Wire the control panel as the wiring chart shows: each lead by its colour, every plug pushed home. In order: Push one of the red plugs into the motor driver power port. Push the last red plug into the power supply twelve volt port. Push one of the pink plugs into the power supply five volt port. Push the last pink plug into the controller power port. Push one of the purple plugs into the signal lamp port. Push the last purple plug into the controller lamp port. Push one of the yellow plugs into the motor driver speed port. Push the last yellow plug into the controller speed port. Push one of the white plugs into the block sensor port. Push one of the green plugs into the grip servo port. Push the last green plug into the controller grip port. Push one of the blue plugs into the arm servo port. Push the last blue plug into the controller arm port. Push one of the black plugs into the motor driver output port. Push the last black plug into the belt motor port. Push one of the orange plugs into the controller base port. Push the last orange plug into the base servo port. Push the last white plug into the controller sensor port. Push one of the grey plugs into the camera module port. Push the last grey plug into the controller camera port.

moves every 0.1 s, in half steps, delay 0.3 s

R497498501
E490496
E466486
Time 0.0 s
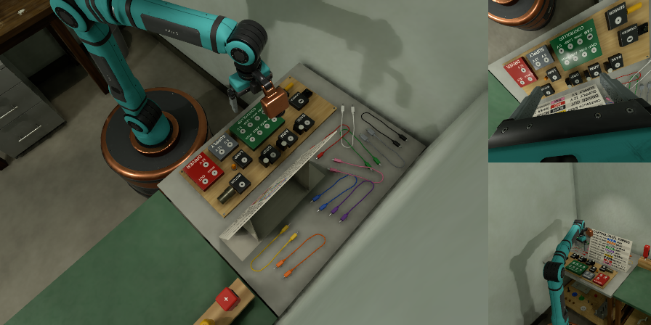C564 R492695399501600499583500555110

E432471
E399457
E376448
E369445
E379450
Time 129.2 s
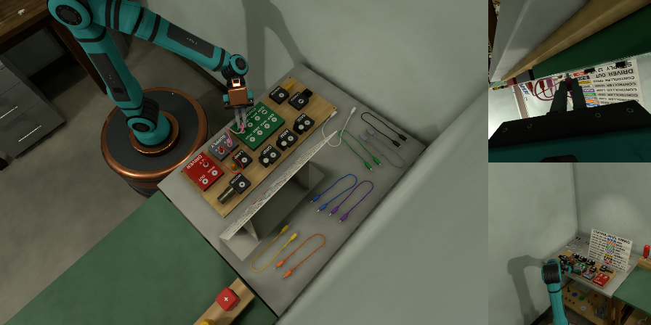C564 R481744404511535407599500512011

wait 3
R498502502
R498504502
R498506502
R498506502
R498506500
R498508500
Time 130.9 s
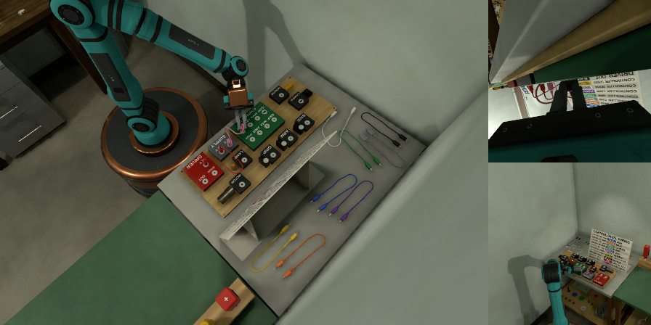C564 R481746404511535407599500512011

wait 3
R498504500
R498502500
R496500500
R496498500
R496496500
R496492500
hold
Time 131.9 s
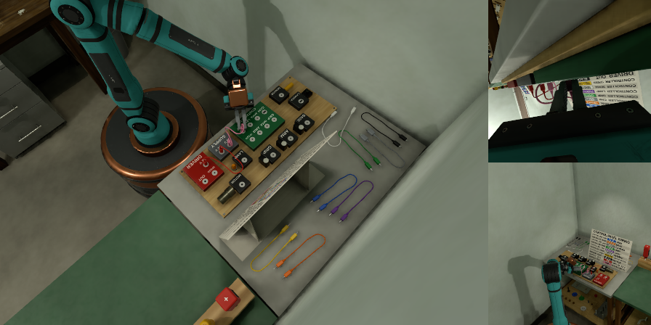C564 R481746404511535407599500512011

hold
hold
hold
hold
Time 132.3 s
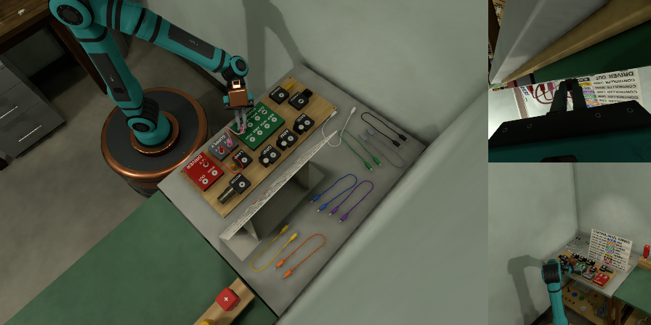C564 R481746404512536408599500512011

hold
hold
R496496500
R496498500498502500515
R496498500498502500513
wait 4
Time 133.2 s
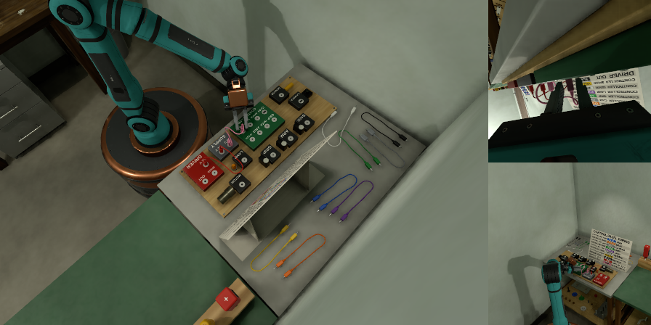C564 R481746404511536407599500512024

R498494504
R497490508
R496484514
R496478518
R498472520
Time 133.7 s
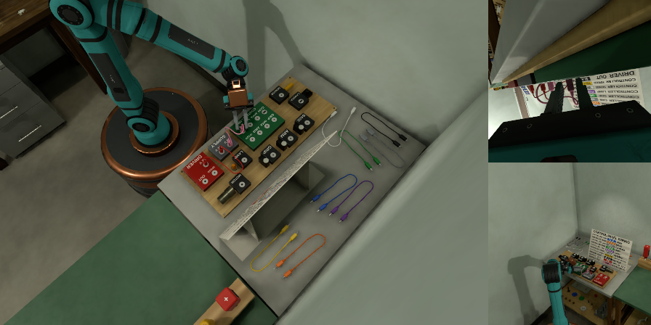C564 R481746405511536407599500512024

R498470520
R496470520
R494472519
R496478518
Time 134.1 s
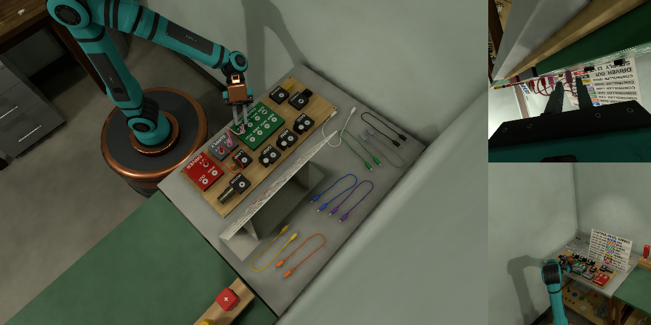C564 R481742408511536407599500512024

R497484512
R497490506
hold
hold
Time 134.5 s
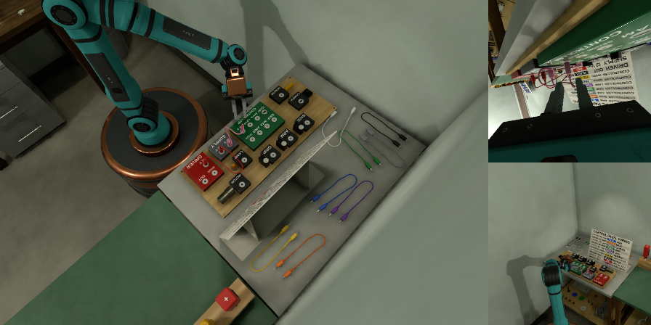C564 R480738411511536407599500512024

hold
R498502498
R499510492
R500520486
R500528480500498500500
R502530480
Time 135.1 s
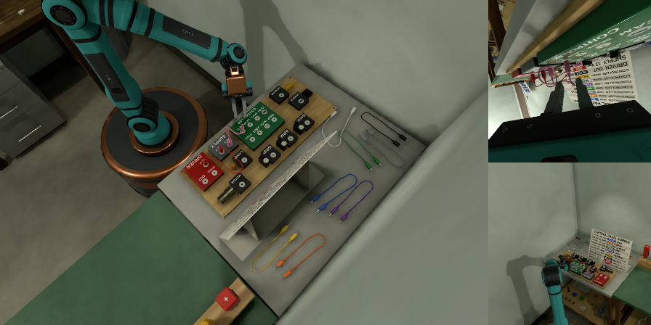C564 R480737411511536407599500512024

R502528480
R500520482
R498512484
R498506488
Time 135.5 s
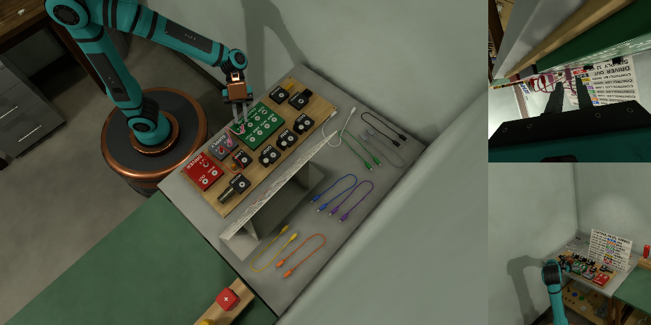C564 R481742408512536407599500512024

hold
R499500496
hold
R498498500500500500476
